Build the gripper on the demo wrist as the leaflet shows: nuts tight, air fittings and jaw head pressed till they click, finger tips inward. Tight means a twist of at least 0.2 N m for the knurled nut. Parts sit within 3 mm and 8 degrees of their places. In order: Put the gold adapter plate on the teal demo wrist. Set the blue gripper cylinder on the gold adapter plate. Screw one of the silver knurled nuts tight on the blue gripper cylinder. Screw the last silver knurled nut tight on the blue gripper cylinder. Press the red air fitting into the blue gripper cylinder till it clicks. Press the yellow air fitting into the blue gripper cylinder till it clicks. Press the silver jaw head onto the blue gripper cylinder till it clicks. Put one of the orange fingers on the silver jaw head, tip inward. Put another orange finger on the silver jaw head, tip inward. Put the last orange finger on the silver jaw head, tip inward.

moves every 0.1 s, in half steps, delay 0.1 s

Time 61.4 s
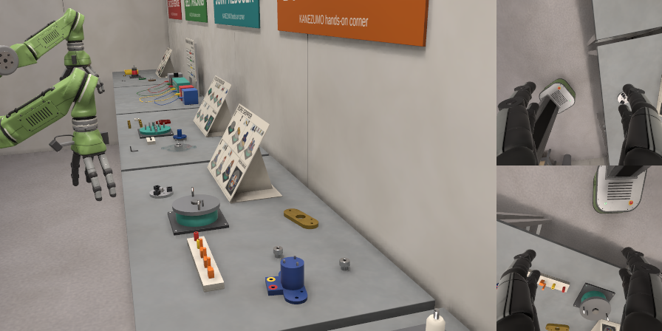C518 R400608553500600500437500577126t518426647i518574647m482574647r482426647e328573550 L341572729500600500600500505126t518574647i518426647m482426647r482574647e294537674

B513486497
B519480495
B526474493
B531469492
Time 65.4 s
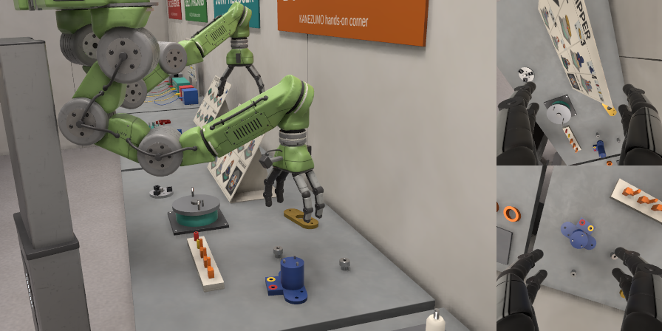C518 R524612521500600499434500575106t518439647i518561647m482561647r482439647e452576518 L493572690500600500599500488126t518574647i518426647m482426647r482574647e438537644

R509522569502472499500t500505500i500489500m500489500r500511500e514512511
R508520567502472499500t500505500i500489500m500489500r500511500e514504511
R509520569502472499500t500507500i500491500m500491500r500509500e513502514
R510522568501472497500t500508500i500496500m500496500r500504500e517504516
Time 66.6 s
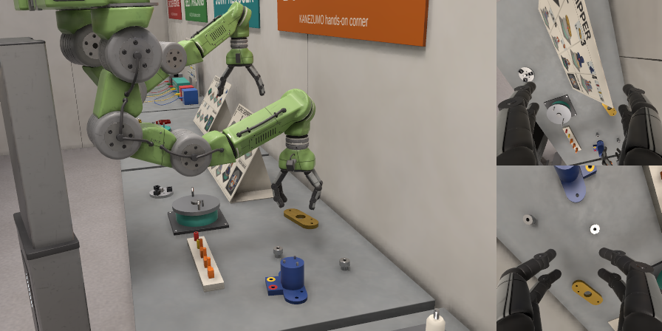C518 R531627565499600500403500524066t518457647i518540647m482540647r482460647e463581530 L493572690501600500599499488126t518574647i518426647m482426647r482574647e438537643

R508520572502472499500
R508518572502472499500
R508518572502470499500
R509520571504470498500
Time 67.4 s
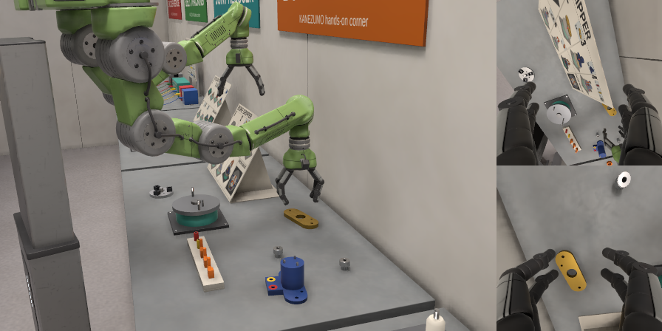C518 R535636596499600499401499483070t518457646i518543647m482543647r482457647e475579546 L493572691501600500599499488126t518574647i518426647m482426647r482574647e437537643

R513524565502472499500
R509524565504472498500
R508528563503472496500
R510532557501474497500
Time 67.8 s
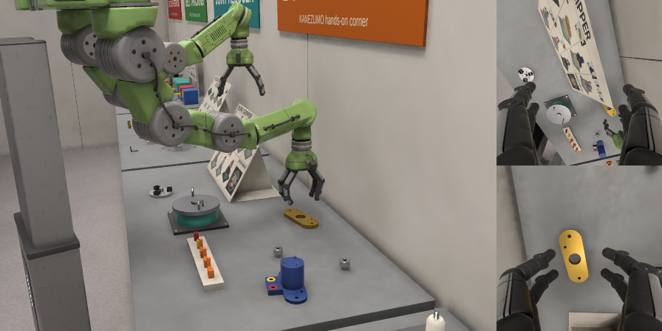C518 R538641610499600500407499464070t518457646i518543647m482543647r482457647e481575556 L493572691501600500599499488126t518574647i518426647m482426647r482574647e437537643

R508538540502478499500
R505540520504484498500
R500528504504492498500
hold
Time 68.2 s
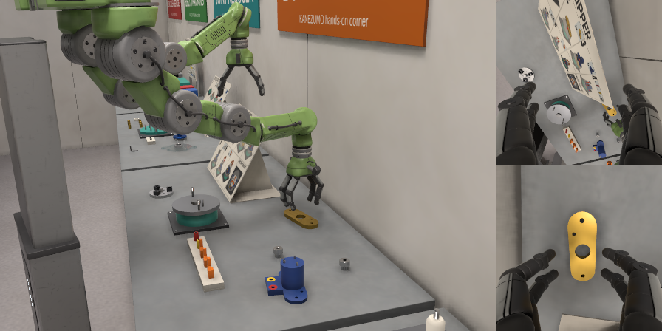C518 R539649618500600500413500451070t518457646i518543647m482543647r482457647e485571564 L493573691501600500599499488126t518574647i518426647m482426647r482574647e437537643

hold
R499498494
R500498496500500500500
hold
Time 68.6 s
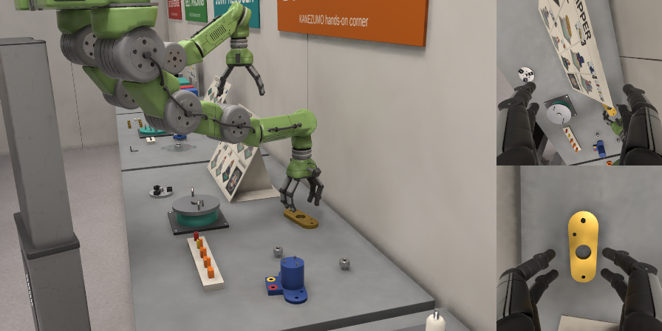C518 R539650618500600501413500450070t518457646i518543647m482543647r482457647e485572564 L493572691501600500599499488126t518574647i518426647m482426647r482574647e437537643

R497504493
R491514486
R490524483
R491530486500502500500
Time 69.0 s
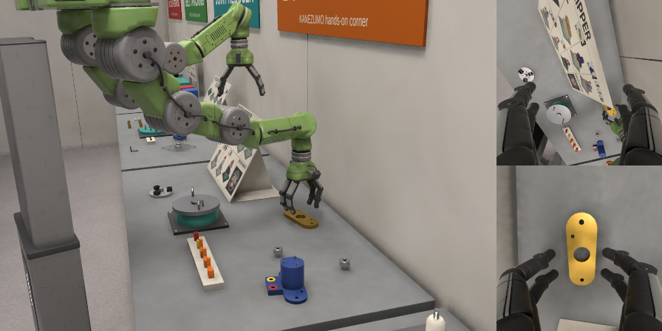C518 R538652617500600500413500450070t518457646i518543647m482543647r482457647e484573563 L493572691501600500599499488126t518574647i518426647m482426647r482574647e437537643

R494532492
R496528497
R497518499
hold
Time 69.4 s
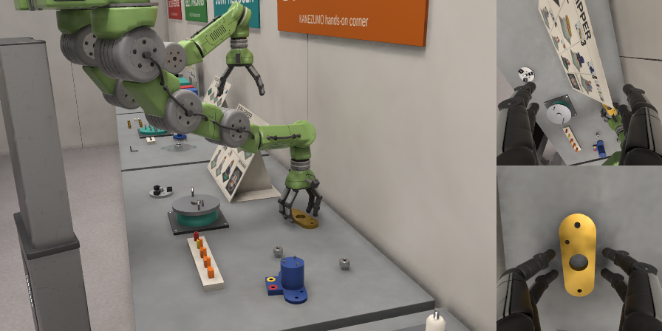C518 R538658616500600500413500451070t518457646i518543647m482543647r482457647e485574563 L493572691501600500599499488126t518574647i518426647m482426647r482574647e437537643

hold
hold
hold
R498498496
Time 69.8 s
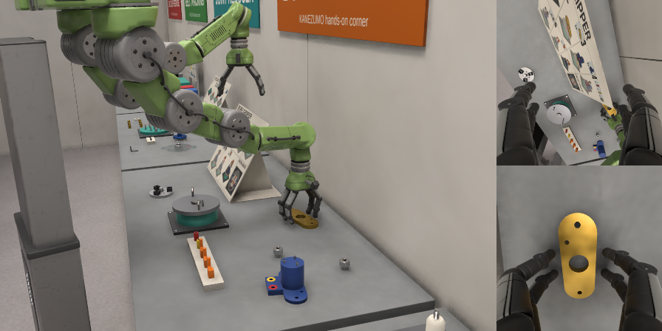C518 R538659616500600500413500451070t518457646i518543647m482543647r482457647e485574563 L493572691501600500599499488126t518574647i518426647m482426647r482574647e437537643

R498500496t500506500i500494500m500494500r500506500
R499504498t500511500i500489500m500489500r500511500
R499504498t500512500i500488500m500488500r500512500
Rt500501500i500498500m500498500r500502500
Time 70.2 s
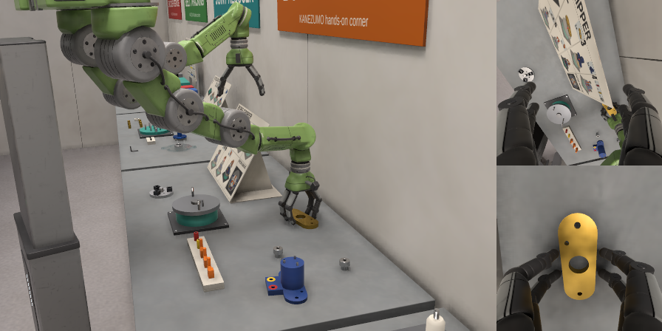C518 R538660616500600500413500451056t518464647i518536647m482536647r482464647e485574563 L493572691501600500599499488126t518574647i518426647m482426647r482574647e437537643

Rt500504499i500493499m500493499r500506499
Rt500508498i500487497m500487497r500512497
R498500496t500513497i500482496m500482496r500518496
hold
Rt500511498i500484497m500484497
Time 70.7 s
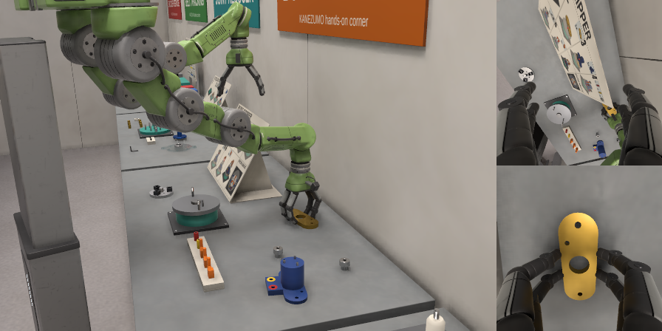C518 R538660616500600500413500451049t518467646i518533646m482533646r482467646e485574564 L493572691501600500599499488126t518574647i518426647m482426647r482574647e437537643

Rr500516497
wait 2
R498494496
R497488495
R497474495
R497458495
R487440500500502500500
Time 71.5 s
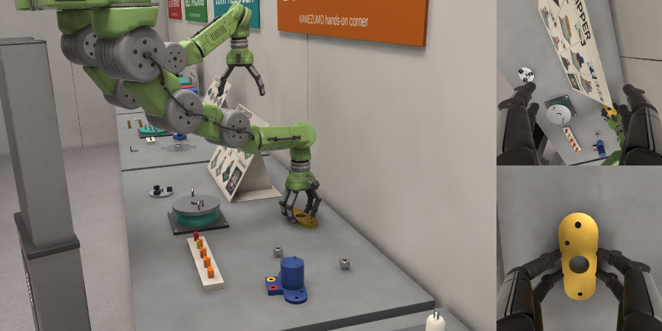C518 R538658616500600500413500451049t518467646i518532646m482532646r482468646e484575563 L493573691500600500599499488126t518574647i518426647m482426647r482574647e437537643

R467424505498504501500
R442428512500506500500
R416446520500508500500
R397464525498508501500
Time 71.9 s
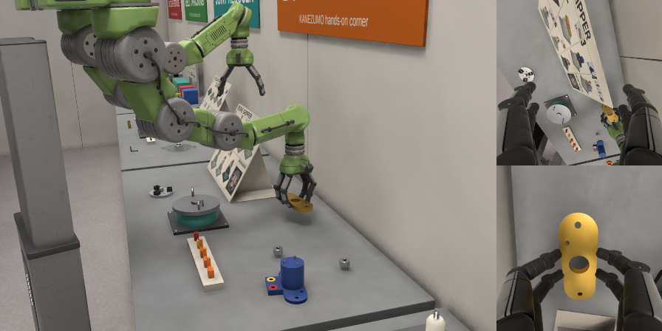C518 R532644617500600501411501454049t518467646i518532646m482532646r482467646e478576560 L493572691500600500599500488126t518574647i518426647m482426647r482574647e437537643

R390466530498508501500
R389468527498508501500
R388472520499508503500
R386474512499508503500
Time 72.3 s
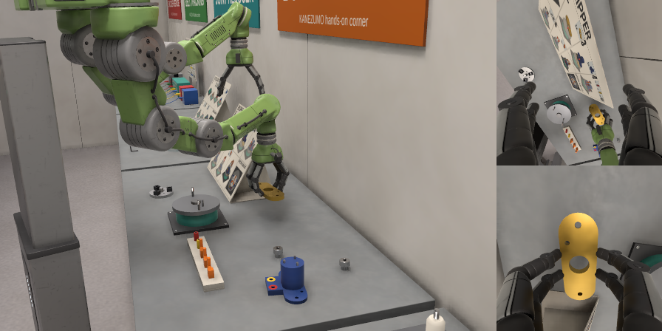C518 R510637622501600500409501459049t518467646i518532646m482532646r482467646e466579558 L493572691500600500599500488126t518574647i518426647m482426647r482574647e437537643

R384472507501508502500
R384470502501508502500
R385468495498508501500
R389468491498508501500
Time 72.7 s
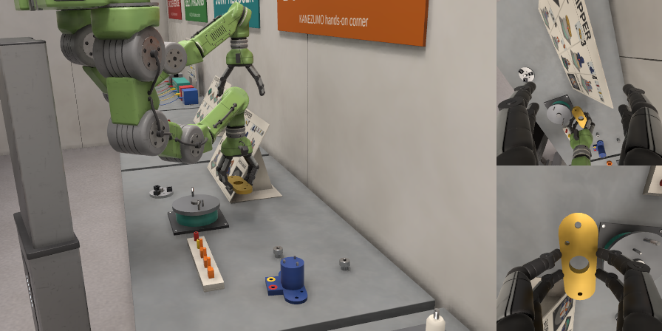C518 R487632624501600501407501464049t518467646i518532646m482532646r482468646e455582554 L493572691500600500599500488126t518574647i518426647m482426647r482574647e437537643

R391470490499508503500
R399486488499508503500
R406514485499508503500
R431536486
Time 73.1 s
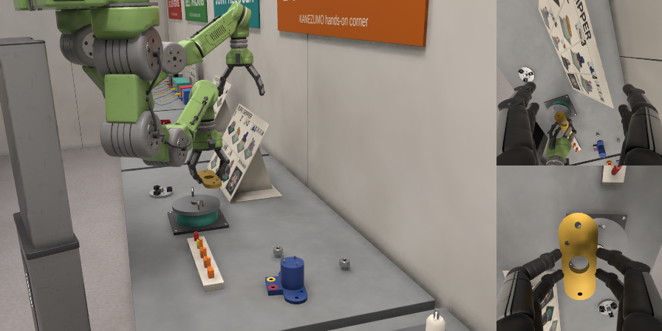C518 R465627622501600500405501470049t518467646i518532646m482532646r482468646e447583549 L493572691501600500599499488126t518574647i518426647m482426647r482574647e438537643

R463544493500504500500
R490534498
R499516498
R499502498501500502500
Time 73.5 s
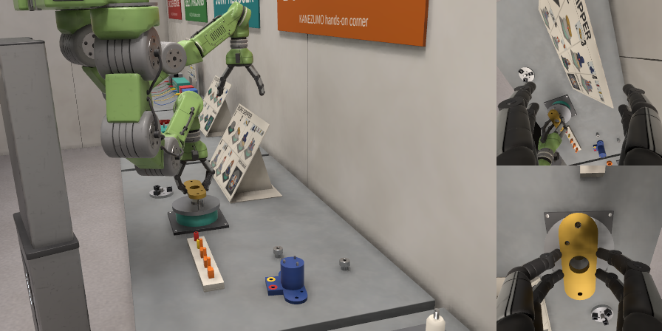C518 R456635620501600500404501473049t518467646i518532646m482532646r482468646e444588546 L493572691501600500599499488126t518574647i518426647m482426647r482574647e438537644

hold
hold
R499506498
R497516499501502502500
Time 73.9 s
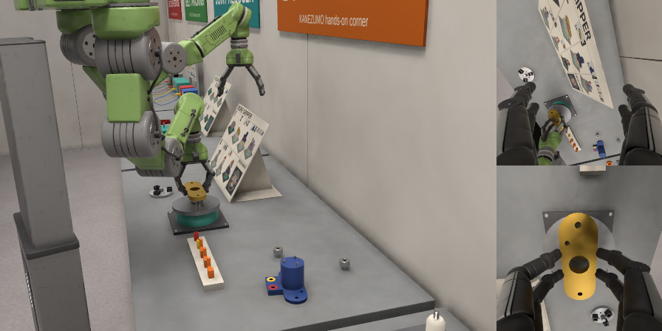C518 R456635620500600500404500473049t518467646i518532646m482532646r482468646e444588546 L493572691501600500599499488126t518574647i518426647m482426647r482574647e438537643

R497512499
R497504499
hold
hold
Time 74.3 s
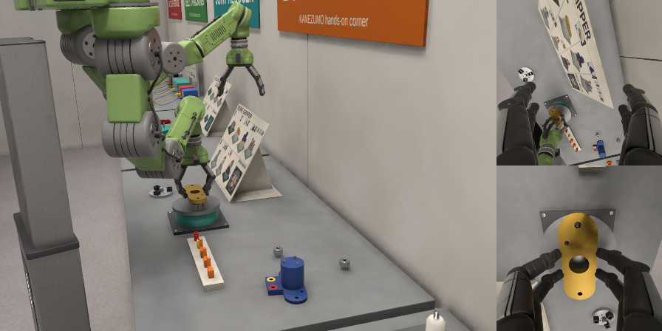C518 R456638621499600500403499474049t518467646i518532646m482532646r482467646e444589546 L493572691501600500599499488126t518574647i518426647m482426647r482574647e438537644

R496504497
R496510497
R496514497
R496514497
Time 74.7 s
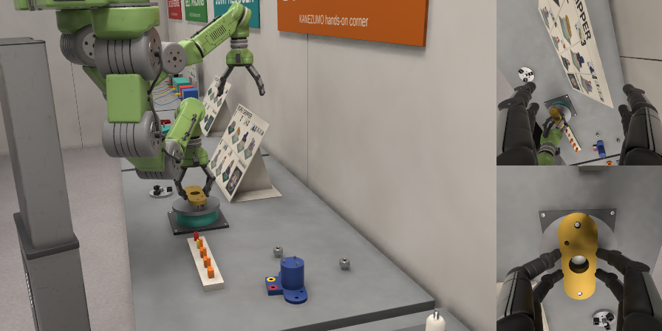C518 R456639621499600500403499474049t518467646i518532646m482532646r482467646e444589546 L493572691501600500599499488126t518574647i518426647m482426647r482574647e438537643

R496516497
R497514499
R496516497
R496514497
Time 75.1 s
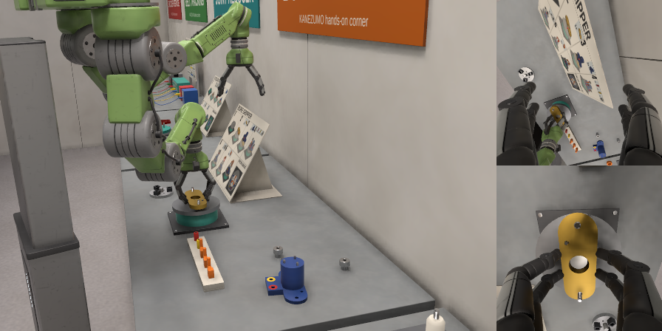C518 R456643621499600500403499474049t518467646i518532646m482532646r482467646e444591545 L493572691501600500599499488126t518574647i518426647m482426647r482574647e438537643

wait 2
R496502497t500508499i500489498m500489498r500512498
Rt500503499i500496499m500496499r500504499
Rt500499500i500501500m500501500r500499500
Rt500499500r500499500
Rt500499500i500502500m500502500r500499500
R499502498t500498500i500503500m500503500r500498500
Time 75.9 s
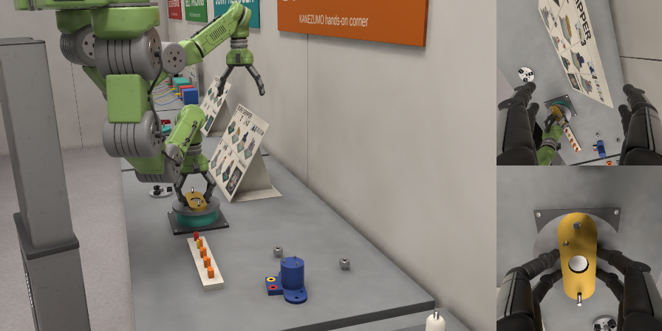C518 R455644621499600501403500474053t518465647i518533646m482533646r482465646e444591545 L493572691501600500599499488126t518574647i518426647m482426647r482574647e438537644

Rt500495500i500507500m500506500r500495500
Rt500494500i500509500m500507500r500493500
Rt500496500i500509500r500492500
Ri500507500
R500500496r500495501
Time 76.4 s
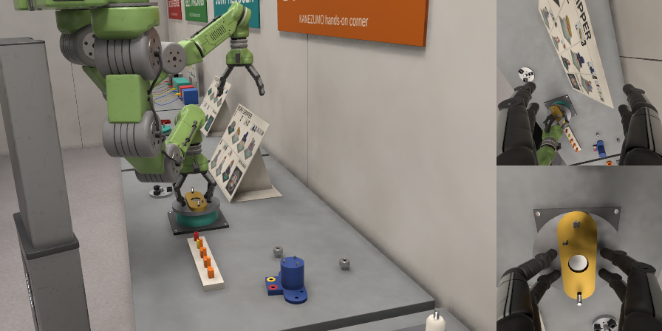C518 R455644621499600501403499474065t518459646i518541646m482540646r482460646e444591545 L493572691501600500599499488126t518574647i518426647m482426647r482574647e438537644

R500490496r500496501
R500478496i500499500
R500468496i500497500r500501500
R498468496r500503500
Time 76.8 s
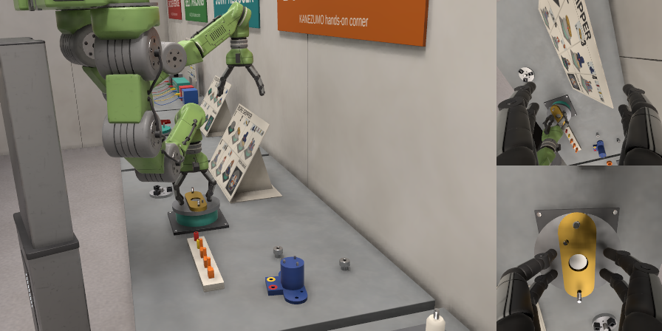C518 R456642621499600500403499474069t518459646i518544646m482541646r482455647e444591545 L493572691501600500599499488126t518574647i518426647m482426647r482574647e438537644

R498478496
hold
hold
Rr500501500
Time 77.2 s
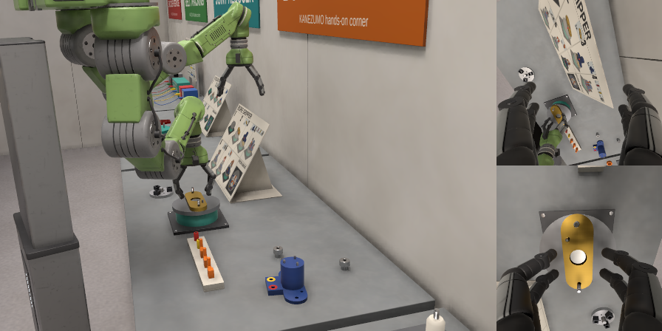C518 R455638620499600500403499474067t518459646i518542646m482541646r482458647e444589545 L493572691501600500599499488126t518574647i518426647m482426647r482574647e438537643

hold
hold
R500498496
R499498494
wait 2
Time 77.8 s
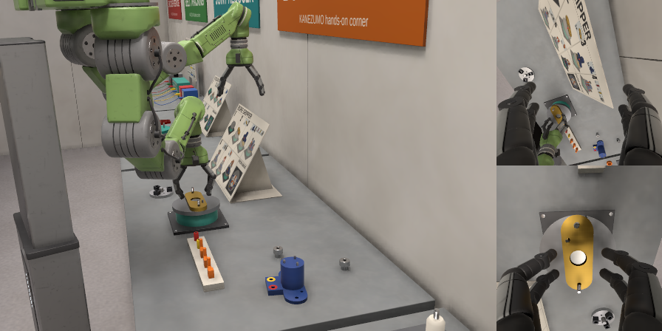C518 R456638620499600500403499474067t518459646i518542646m482541646r482459647e444589545 L493572691501600500599499488126t518574647i518426647m482426647r482574647e438537644

hold
R520486495t500494500i500505500m500506500r500495499
R542476491
R568480490500502500500r500495500
R588492489500504500500
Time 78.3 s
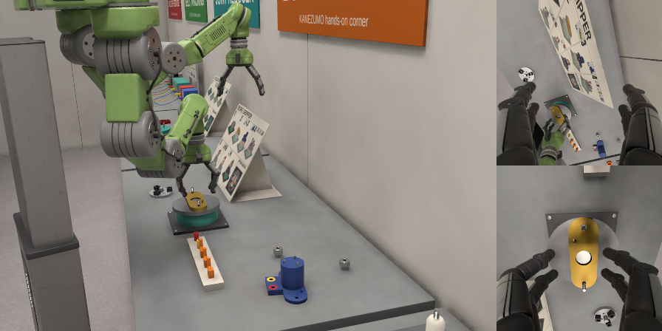C518 R460635620499600501403499474074t518455647i518545646m482545646r482455646e445588545 L493572691501600500599499488126t518574647i518426647m482426647r482574647e438537644

R605496488
R611498487499504498500e542484518
R614498488e545482521
R614500488501502497500e549482523
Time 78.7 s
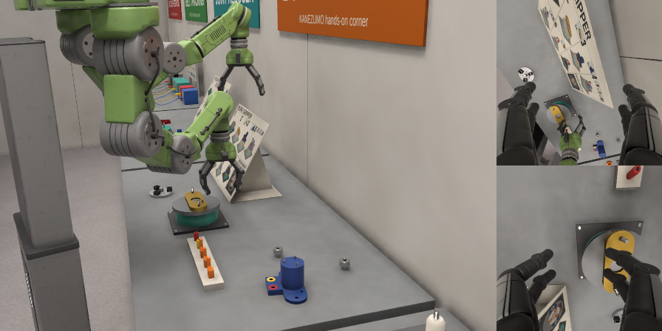C518 R480635618499600500403499476077t518453646i518546646m482546646r482453647e452586548 L493572691501600500599499488126t518574647i518426647m482426647r482574647e438537643

R614500488501504497500e553484523
R612496489e556480524
R609494486501504497500e557478522
R605492479
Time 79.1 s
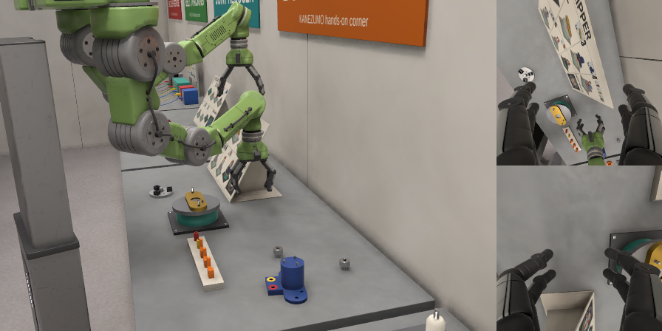C518 R504635617499600500402499479077t518453646i518546646m482547646r482453647e462582553 L493573691501600500599499488126t518574647i518426647m482426647r482574647e437537643

R606490467
R605488455501504497500
R596490441
R584492429499504498500
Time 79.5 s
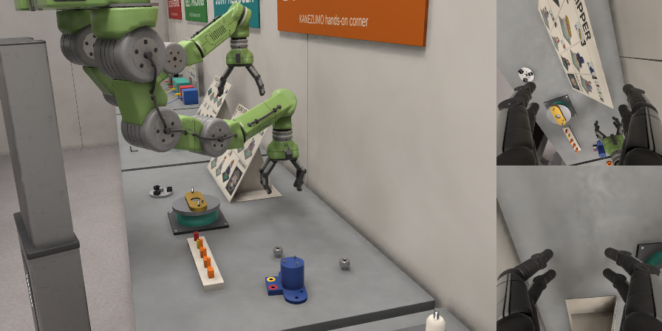C518 R527633611499600500402499480077t518453646i518546646m482547646r482453647e474577555 L493572691501600500599499488126t518574647i518426647m482426647r482574647e437537643

R566494415500504500500
R548496406
R526496397501502497500
R506494393499504498500
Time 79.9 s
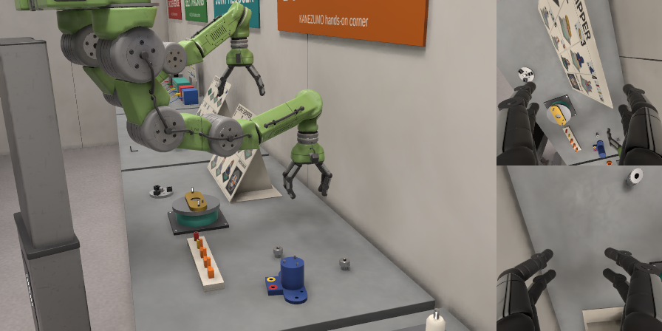C518 R542632595499600501401499483077t518453646i518546646m482547646r482453647e480576548 L493572691501600500599499488126t518574647i518426647m482426647r482574647e437537643

R489496388
R479498386498504501500
R469500389
R461498395498504501500
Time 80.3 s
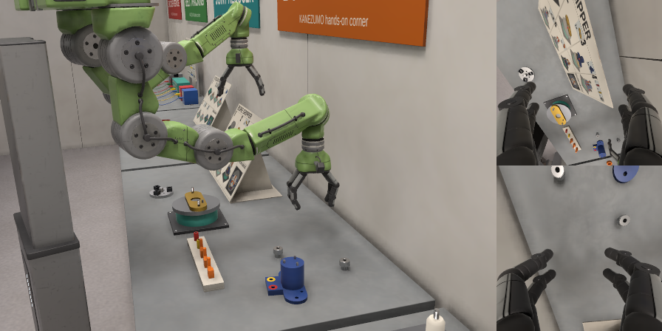C518 R542631572500600501401500485077t518453646i518546646m482547646r482453647e474580536 L493572690501600500599499488126t518574647i518426647m482426647r482574647e437537643

R458498398
R459498400498502501500
R459500400498504501500
R461500399
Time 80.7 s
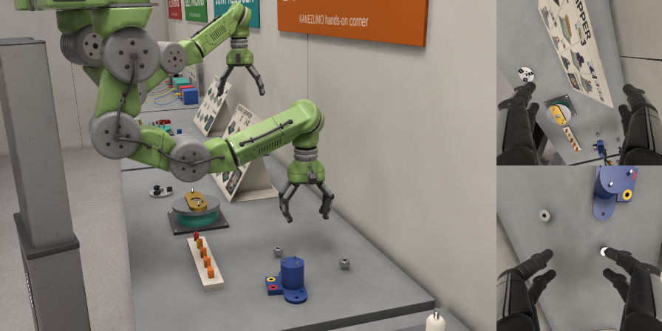C518 R534631551500600501401500487077t518453646i518546646m482547646r482453647e462583525 L493572690501600500599499488126t518574647i518426647m482426647r482574647e438537644

R460498393498504501500
R461498390
R463512400
R468530418498502501500
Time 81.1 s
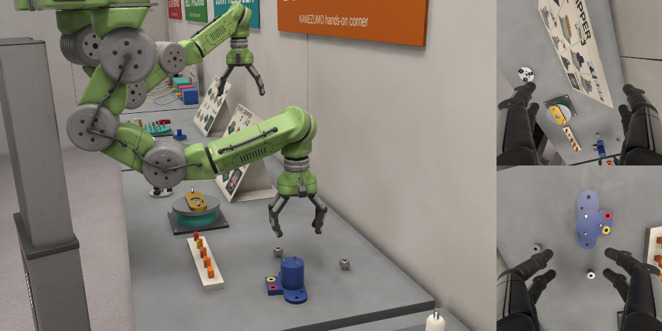C518 R527631529501600501401501490077t518453646i518546646m482547646r482453647e451583519 L493572690501600500599499488126t518574647i518426647m482426647r482574647e438537644

R480542450
R492546479498502501500
R499530494
hold
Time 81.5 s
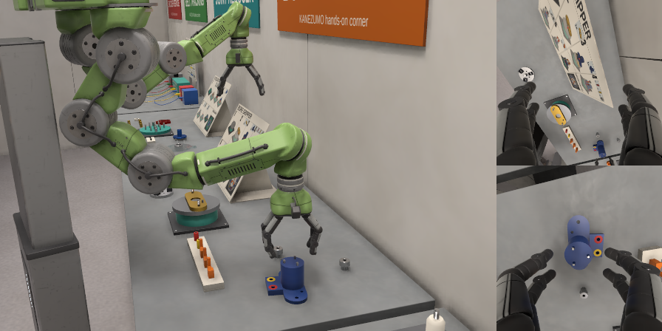C518 R523638517500600501400500491077t518453646i518546646m482547646r482453647e446586517 L493572690501600500599499488126t518574647i518426647m482426647r482574647e438537644

hold
hold
hold
hold
